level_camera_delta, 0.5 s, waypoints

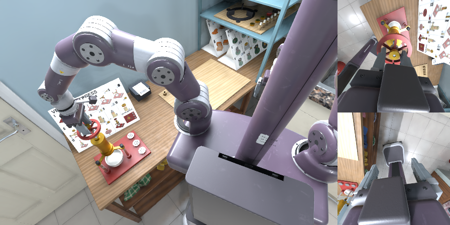R 373 636 537, 0 100 0, 90 0 -43, 94. L -414 586 401, 1 100 0, -15 0 99, 41. Base. Camera 948, -9 79 60, 99 12 0

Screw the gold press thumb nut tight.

R500500501500500500500 L500500500499381499500
